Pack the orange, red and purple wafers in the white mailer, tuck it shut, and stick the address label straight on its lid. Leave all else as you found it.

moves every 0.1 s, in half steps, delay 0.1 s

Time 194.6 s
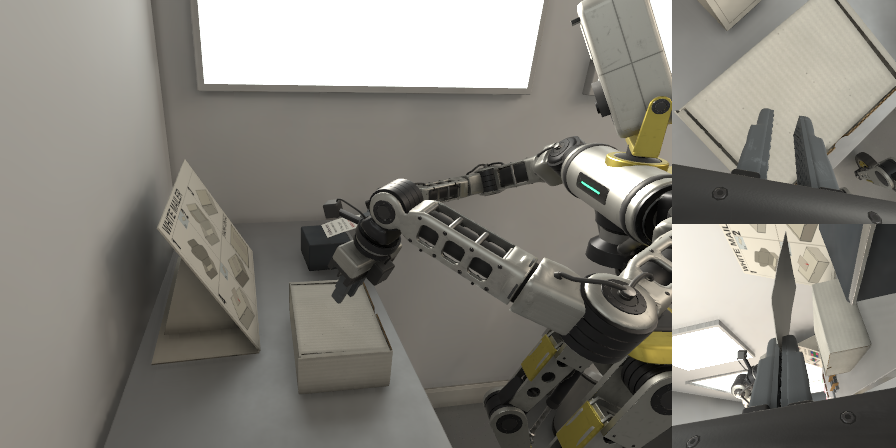C523 R522603506436500423500600500000e622598580 L508602418468589531568498574019e585573365

R485500392 L455498452499466504500
R485502392500502500500 L464500460500472502500
R485502394500502500500 L474500471500480502500
R485502396500504500500 L486500484500488502500
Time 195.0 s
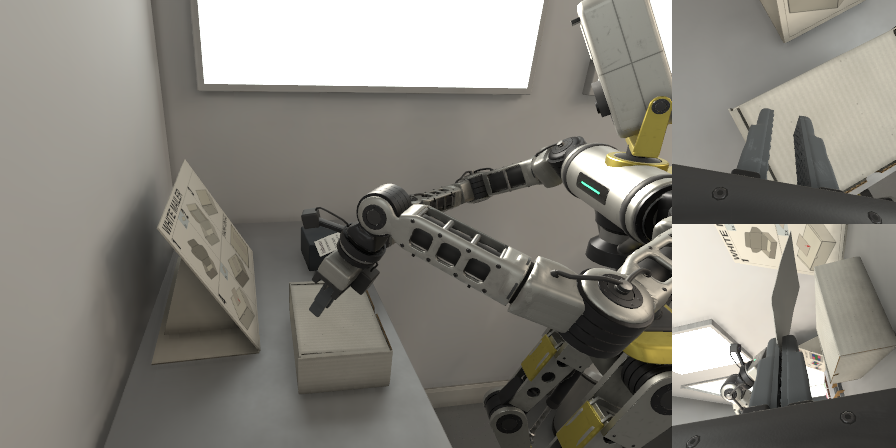C523 R519603486434500425500600500000e610601571 L499602409460589523550500587019e584572366

R485502394
R485502394 L498500498
R485502396502502500500
R484502398502504500500
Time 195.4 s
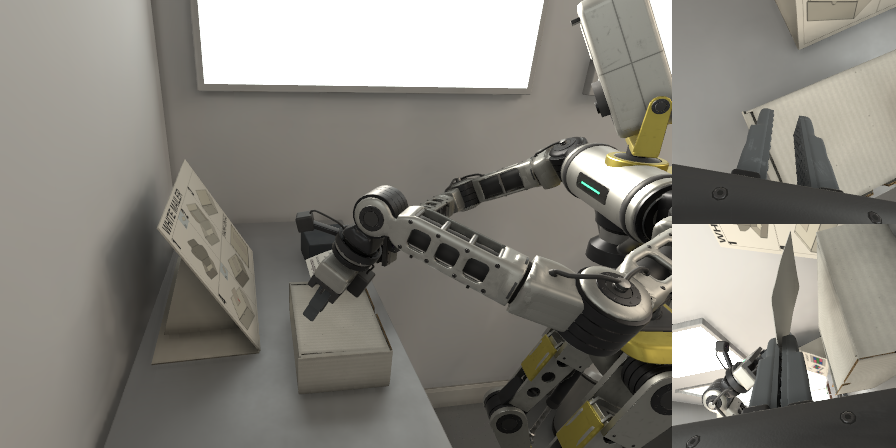C523 R515604460433500426500600499000e598602557 L497602406458588520543500590019e584572366

R485500404
R490500423
R493502446500502500500
R497502471
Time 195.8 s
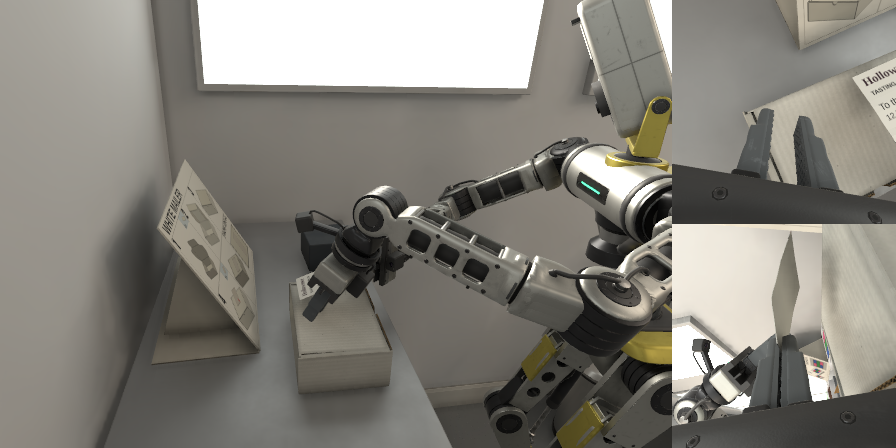C523 R512604440432500427500600500000e589603541 L497602406458588520543500590019e584572366

hold
hold
hold
hold
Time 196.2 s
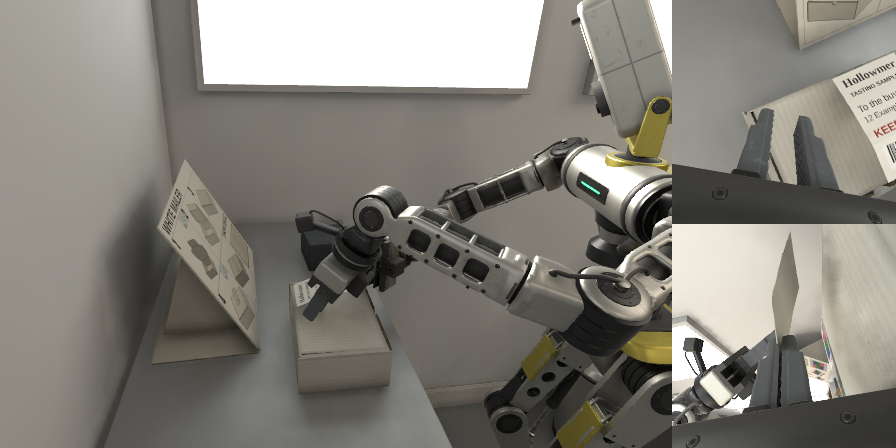C523 R511604437431500427500600500000e589603537 L497602406458588520543500590019e584572366

R508514501
R516530501
R520544501501500496500
R516540501499500492500
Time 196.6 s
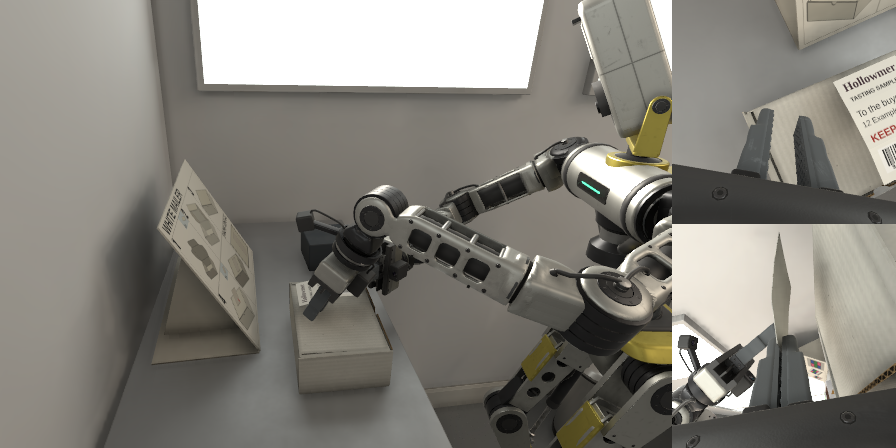C523 R513606437431500427500600501000e590605537 L497602406458588520543500590019e584572366

R512520500501500484500
R508512499504500474500 L501500504
R504506501505500468500 L498506524
R502508502505500466500 L495514546
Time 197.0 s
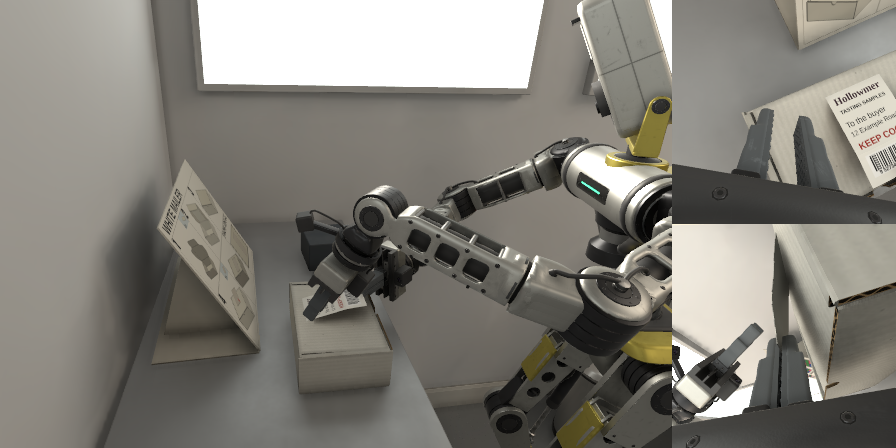C523 R516612437432511428514599502000e589602539 L497602407458588520543500590019e584572366

R500506502507500467500 L492520560
R498504500507500467500 L494522564
R498504500507500467500 L494522564
R498504500507500467500 L494520564
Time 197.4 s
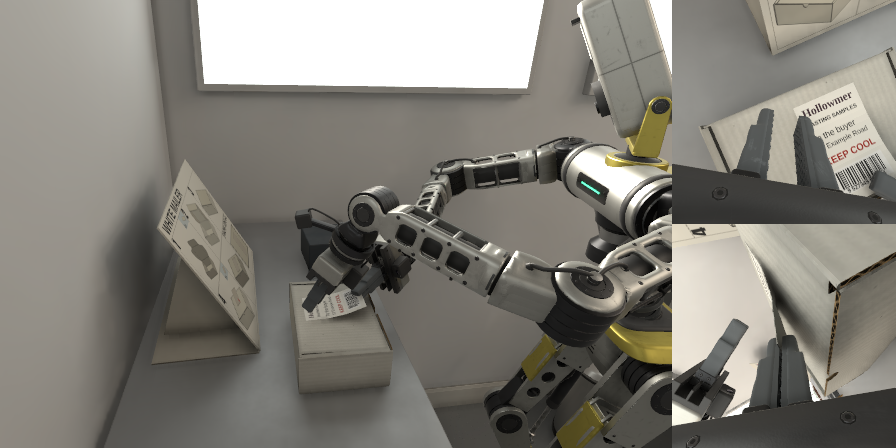C523 R516613437437530428537593506000e581585541 L496606419458588520543500590019e580573372

R498502500505500472500 L494522562
R500502500503500480500 L495524558
R500502500502500488500 L496528540
L496532522
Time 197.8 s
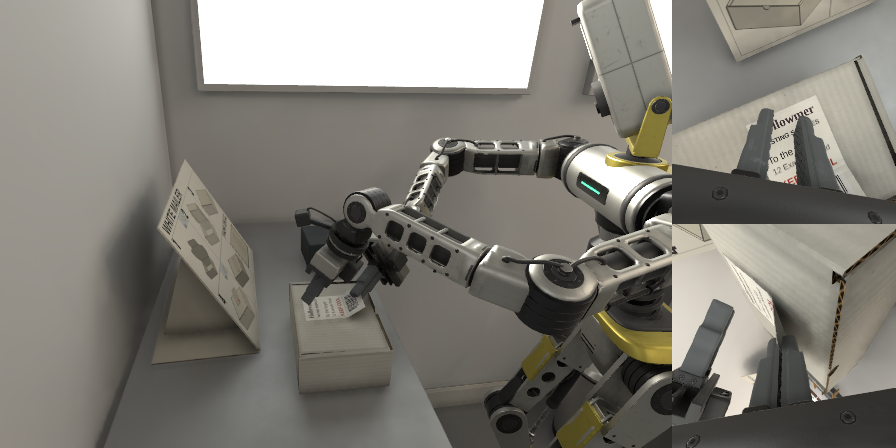C523 R516614437443542429552585508000e577569538 L494610431458588520543500590019e577575380

R500500500 L499532508
L499528504
L500518500
R500500500502500500500
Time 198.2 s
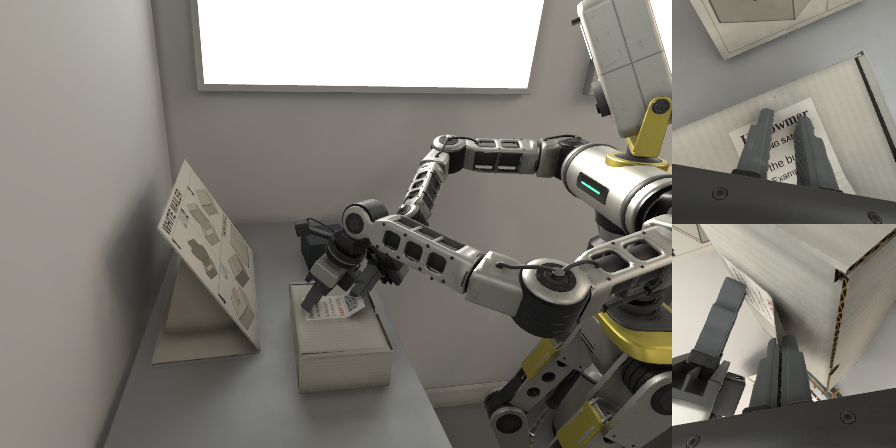C523 R515614437444543430554584509000e577567537 L494616434457588520543500590019e576578382

R500502500
hold
R500502500500500500516
hold
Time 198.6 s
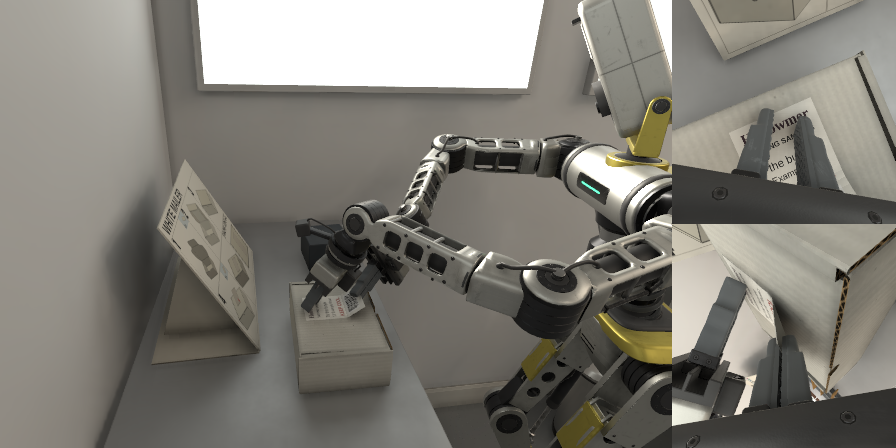C523 R516614437444544430554584509003e577567537 L494616434457588520543500590019e576578382

hold
L500510498500500498500
hold
hold
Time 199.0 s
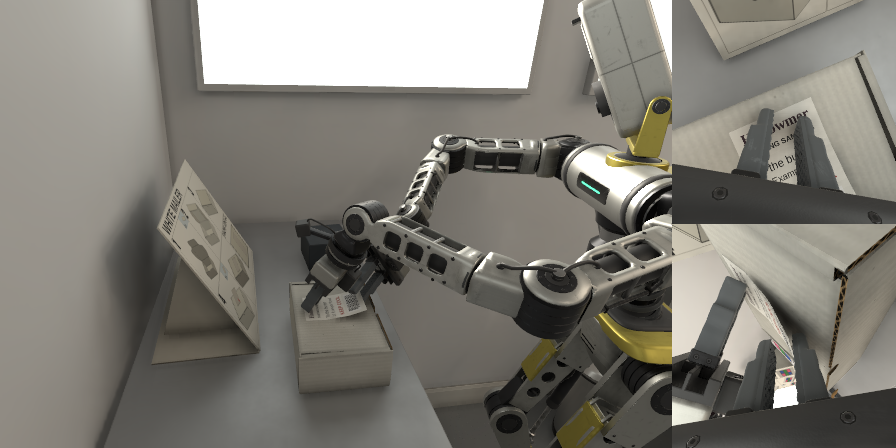C523 R516614437444544430554584509016e577567537 L494616434457588520543500590019e576578382

R502498500
R514490502
R527480508
R529474521
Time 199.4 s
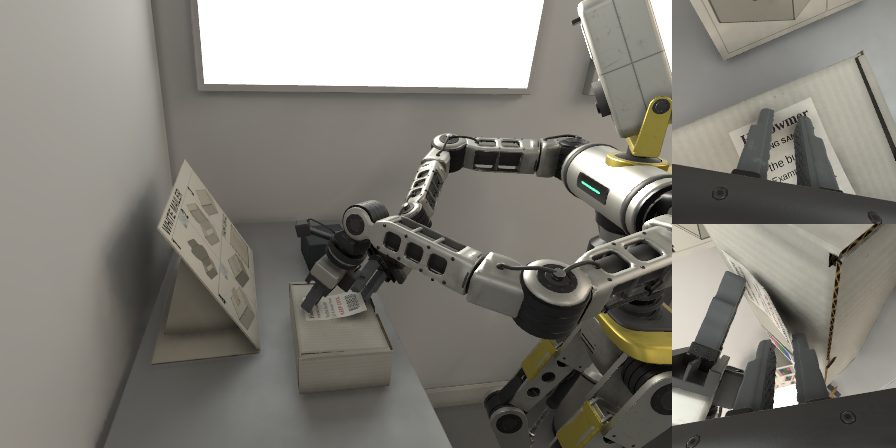C523 R518612437444544430554584509016e577567538 L494616434457588521543500590019e577578382

R525470534 L502506500
R523474556 L510492500
R524480577 L522478502
R534486593 L538476506
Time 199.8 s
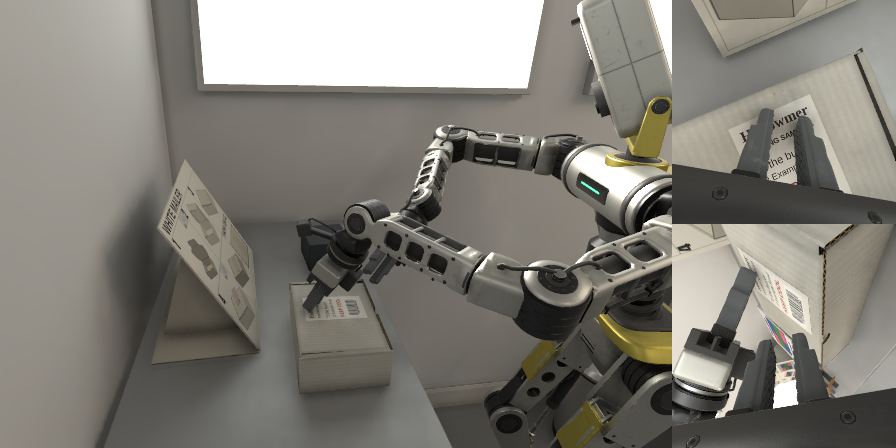C523 R523607445444544430554584509016e580563547 L495616434458588520543500590019e577578381

R543490596 L547492510
R549498599 L538518506
R549498599 L518530503
R549498599 L504522501
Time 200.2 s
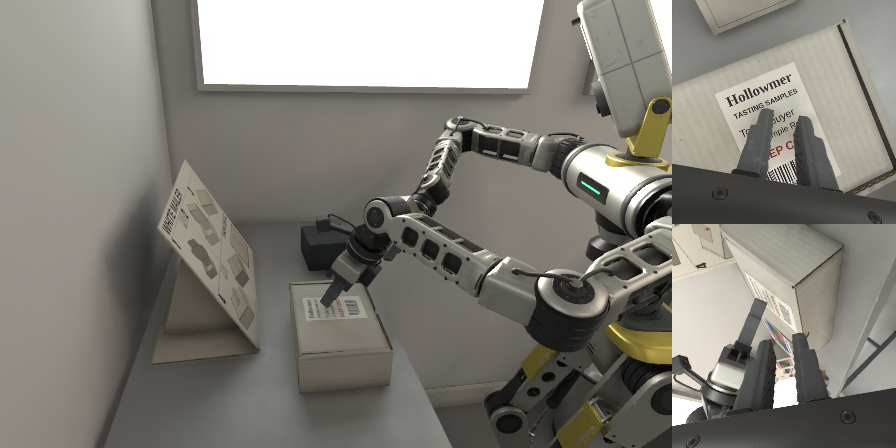C523 R533605467444544430554584509016e592560566 L503616435458588520543500590019e579578376

R549498597 L502504500
R545498595 L508490501
R542498588 L516476503
R535498573 L528472505
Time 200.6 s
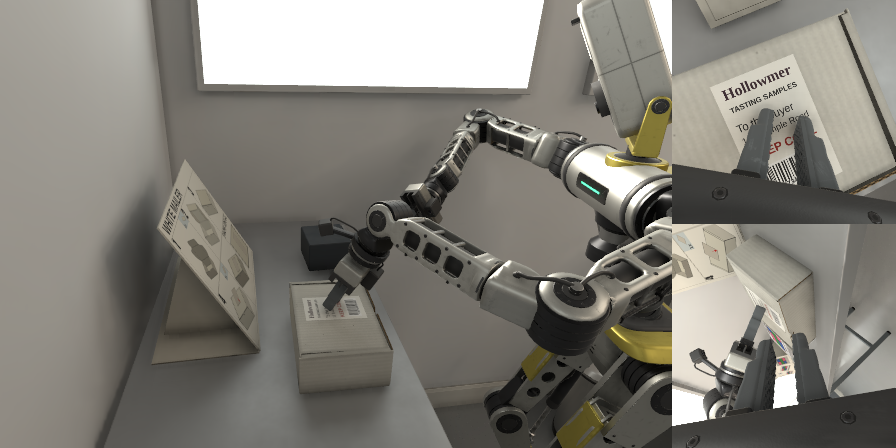C523 R543604488444544430554584509016e609556582 L505616435458588520543500590019e580579375

R526498553 L539484506
R514500527 L536504506
L525518506
L514526502
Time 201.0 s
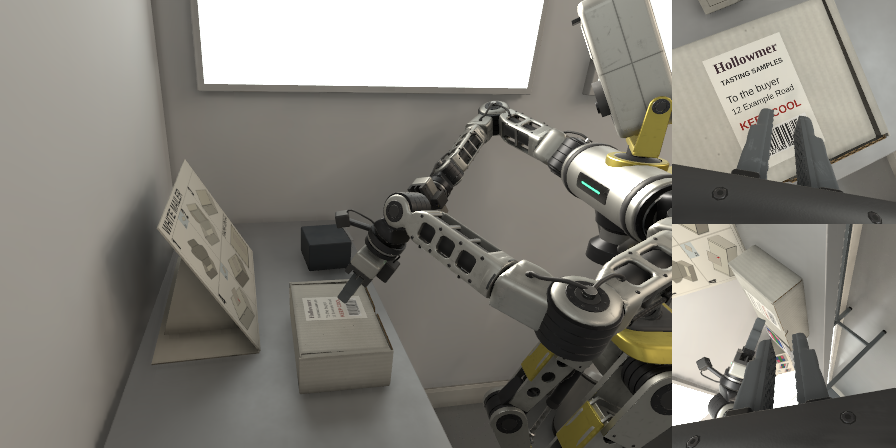C523 R548604497444544430554584509016e621551587 L512614436458588520543500590019e581579372

L506526501
L502518500
L500504500
L500492500
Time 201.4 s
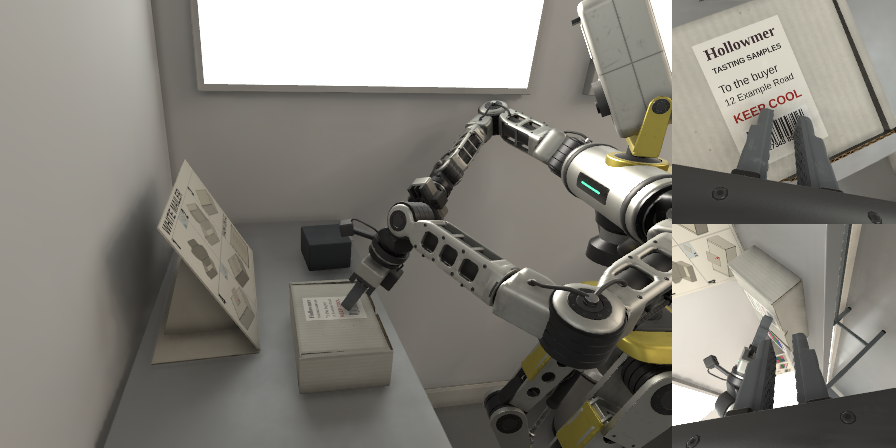C523 R548604497444544430554584509016e621551587 L513617437457588520543500590019e582581371

L500476498
L501456492
L502450486
L503456482
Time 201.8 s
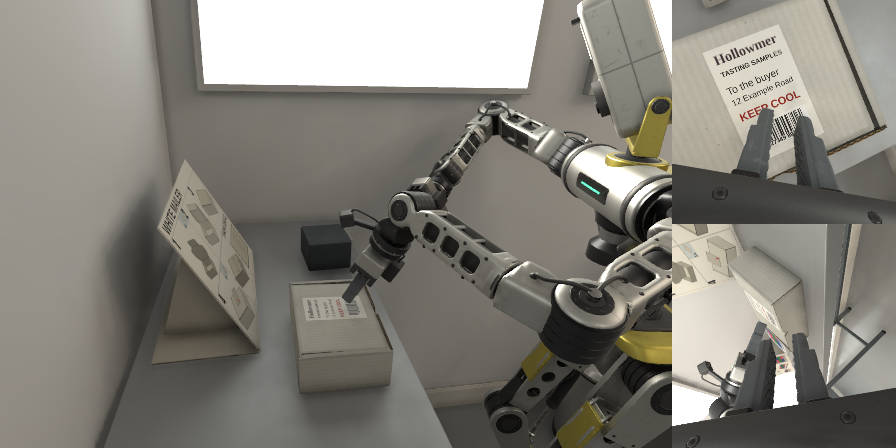C523 R548604497444544430554584509016e621551587 L513611435458588520543500590019e582579371

L503468484
L502482490
hold
hold
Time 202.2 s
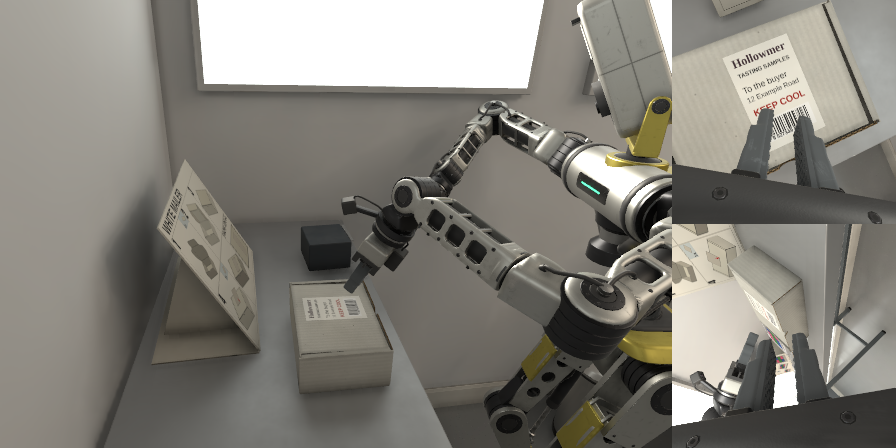C523 R548604497444544430554584509016e621551587 L514605433458588520543500590019e583575369

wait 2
R500500500500500500540 L512486488500500500540
R500500500500500500540 L525468472
R500500500500500500539 L536450455
L541442448
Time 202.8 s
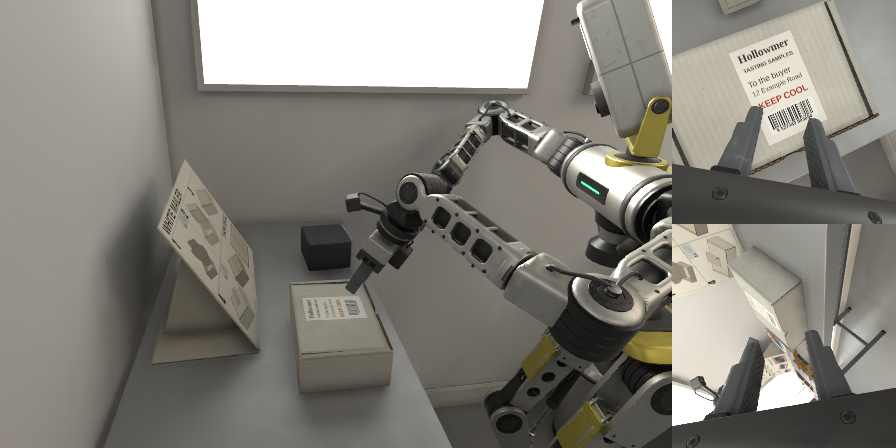C523 R548604497444544430554584509052e621551587 L516602430458588520543500590052e584574366

L543440446
L543444450
L535454461
L523468471
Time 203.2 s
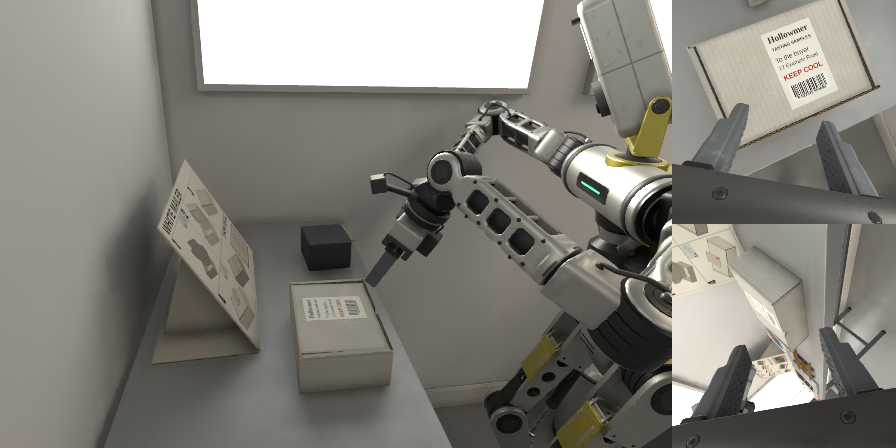C523 R548604497444544430554584509060e621551587 L525590419457588520543500590059e591570357

L510482485
L503494494
hold
hold
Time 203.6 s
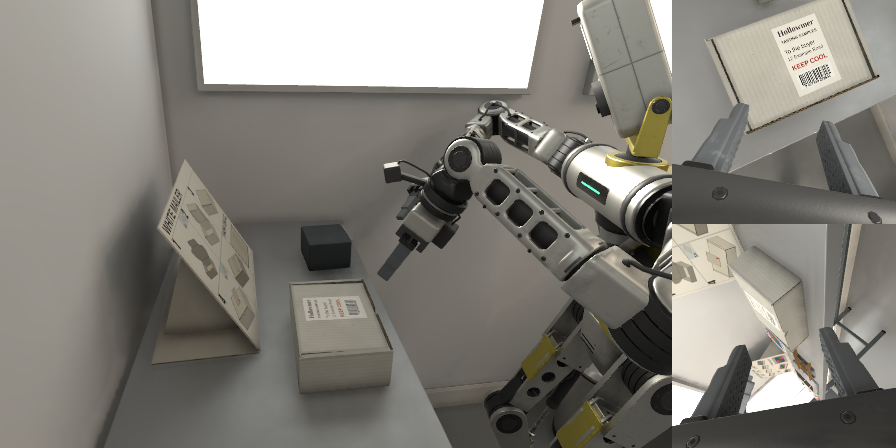C523 R548604497444544430554584509060e621551587 L528585415458588521543500590059e594568354

hold
hold
hold
hold
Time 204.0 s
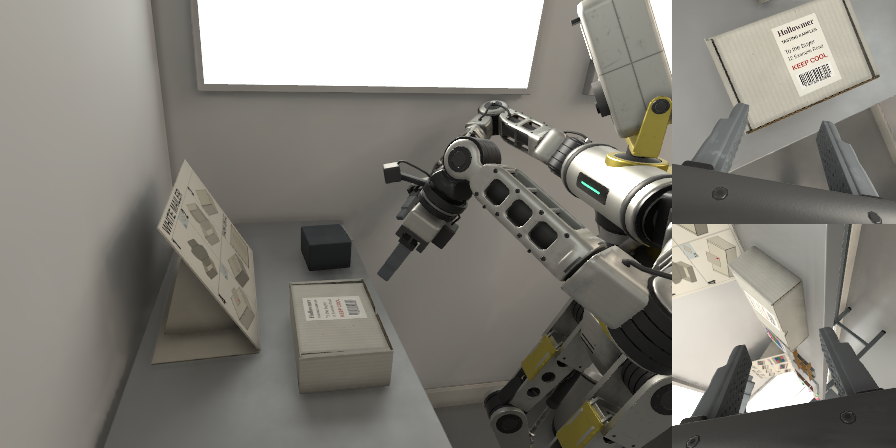C523 R548604497444544430554584509060e621551587 L528585415458588520543500590059e594568354

hold
hold
hold
hold
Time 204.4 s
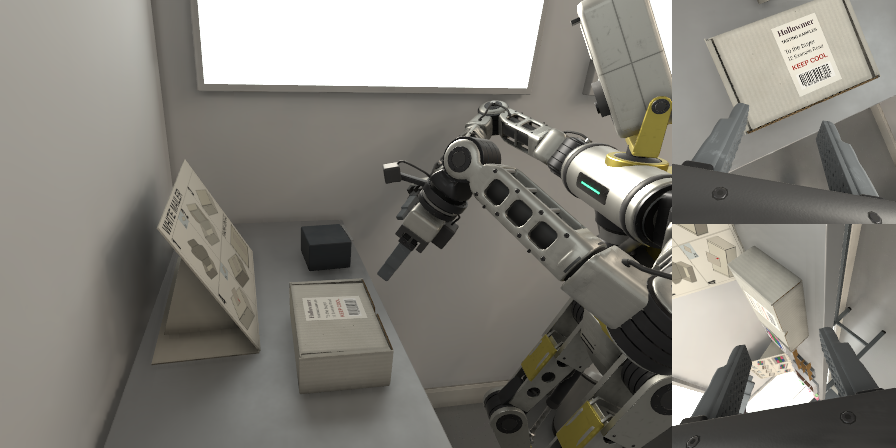C523 R548604497444544430554584509060e621551587 L528585415458588520543500590059e594568354

done
